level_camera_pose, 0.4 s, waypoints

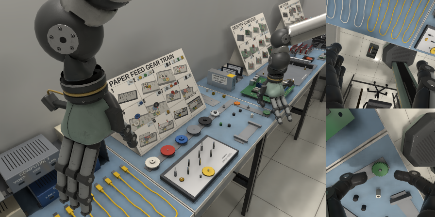R 429 599 863, 0 100 0, 34 0 -94, 42, tips 0 -31 129, 23 102 129, 0 29 130, -23 101 131. L -114 305 287, 0 100 0, 49 0 87, 126, tips 0 76 145, 23 -74 147, 0 -74 147, -23 -74 147. Base. Camera 1426, -3 55 84, 100 5 0
R607650466500600500534500406042t500500500i500500500m500500500r500500500 L472576322500600500549500587126t500500500i500500500m500500500r500500500 B500500500

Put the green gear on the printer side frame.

R608653466501600500534500406042r500502498
